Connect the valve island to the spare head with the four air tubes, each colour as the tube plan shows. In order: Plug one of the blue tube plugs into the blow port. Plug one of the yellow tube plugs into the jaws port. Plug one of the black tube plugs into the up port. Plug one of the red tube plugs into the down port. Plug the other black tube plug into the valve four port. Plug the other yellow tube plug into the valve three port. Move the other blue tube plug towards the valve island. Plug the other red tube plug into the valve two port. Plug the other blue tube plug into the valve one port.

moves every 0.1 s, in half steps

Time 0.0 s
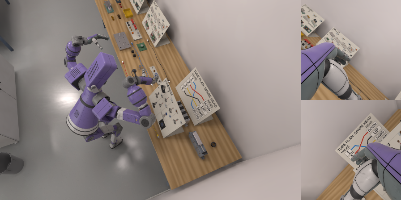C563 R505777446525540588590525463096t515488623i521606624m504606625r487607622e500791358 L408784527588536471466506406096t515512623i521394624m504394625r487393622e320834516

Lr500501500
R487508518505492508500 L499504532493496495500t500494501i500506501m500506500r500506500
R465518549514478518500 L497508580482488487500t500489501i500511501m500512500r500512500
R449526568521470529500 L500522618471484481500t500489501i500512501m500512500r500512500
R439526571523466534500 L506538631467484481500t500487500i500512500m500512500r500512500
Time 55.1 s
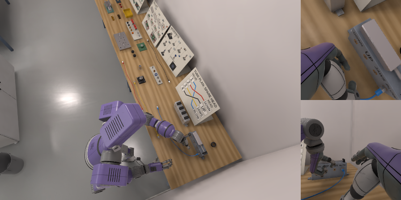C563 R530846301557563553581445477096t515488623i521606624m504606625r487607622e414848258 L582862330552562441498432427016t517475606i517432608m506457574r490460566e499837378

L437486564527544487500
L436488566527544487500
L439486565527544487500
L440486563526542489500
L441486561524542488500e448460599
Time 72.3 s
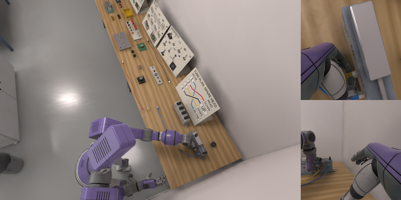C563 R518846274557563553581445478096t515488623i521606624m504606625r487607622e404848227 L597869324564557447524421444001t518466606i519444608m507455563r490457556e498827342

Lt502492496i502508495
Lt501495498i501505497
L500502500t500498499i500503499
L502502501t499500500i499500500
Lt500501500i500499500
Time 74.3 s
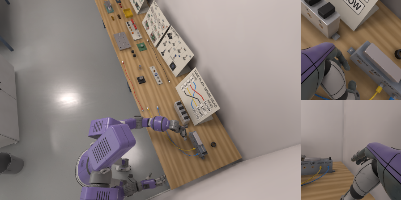C563 R518846274557563553581445478096t515488623i521606624m504606625r487607622e404848227 L578856346542563435473441424016t517475606i517431608m507457574r490460566e481833370

L468476551519544485500
L468474551520544484500
L467474548522544485500e459474564
L467474548522544485500e460468562
L469476549522544485500
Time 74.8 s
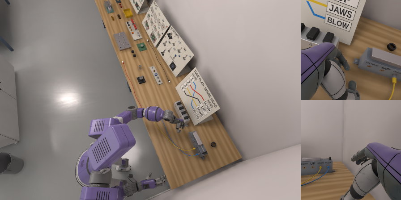C563 R518846274557563553581445478096t515488623i521606624m504606625r487607622e404848227 L568849359524572435436462433016t517475606i517431608m507457574r490460566e470827387

L469476549522544485500
L467474548522544485500
L467474548522544485500
L467476548522544485500
L467476548522544485500
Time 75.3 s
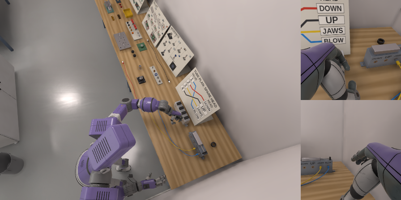C563 R518846274557563553581445478096t515488623i521606624m504606625r487607622e404848227 L560843371512582444411483457016t517475606i517431608m507457574r490460566e459818399

L465484547519540485500
L464496551518538487500
L465508549517534489500
L468514546515528490500
L478514533510518494500
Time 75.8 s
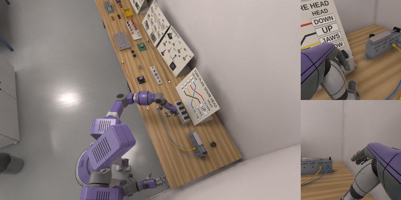C563 R518846274557563553581445478096t515488623i521606624m504606625r487607622e404848227 L549844386505590456401500489016t517475606i517431608m507457574r490460566e450812405

L491506513504508497500
hold
hold
hold
B500502500
B501505502
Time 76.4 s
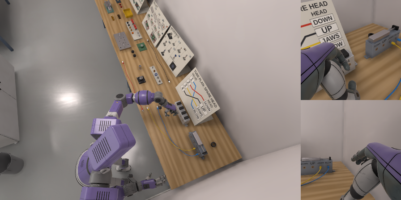C563 R518846274557563553581445478096t515488623i521606624m504606625r487607622e404848227 L549844387505590457400501491016t517475606i517431608m507457574r490460566e449812406

B501508503
L501502503 B501512505
B502516506
B502520507
B503523508
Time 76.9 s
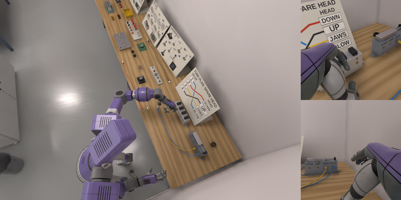C563 R520846283556563554581445480096t515488623i521606624m504606625r487607622e406848234 L548844396506590457401501489016t517475606i517431608m507457574r490460566e447812413

B503526510
B503528511
B503531512
B504534513
B504536513
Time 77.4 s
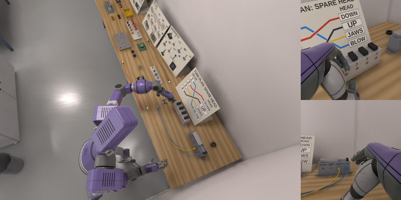C563 R522846303554563556582445483096t515488623i521606624m504606625r487607622e411848249 L546844417507590457401501485016t517475606i517431608m507457574r490460566e444812430

B504537514
B504537514
B504538514
B504539514
B504539515
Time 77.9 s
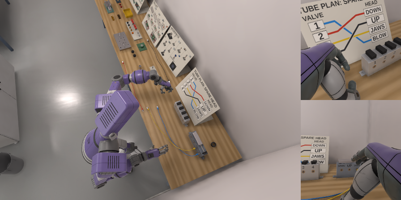C563 R524846329551563559583445487096t515488623i521606624m504606625r487607622e416848269 L541844444510590457402501480016t517475606i517431608m507457574r490460566e440812451

B504537514
B504537514
B504536513
B503534513
B503531512
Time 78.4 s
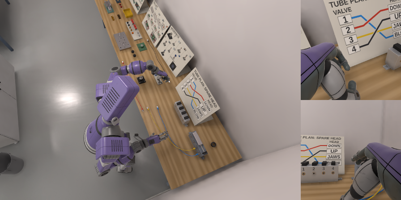C563 R524846354547563562583445492096t515488623i521606624m504606625r487607622e419848288 L536844470512590458403501475016t517475606i517431608m507457574r490460566e434812471

B503529511
B503526510
B503523509
B502520507
B502517506
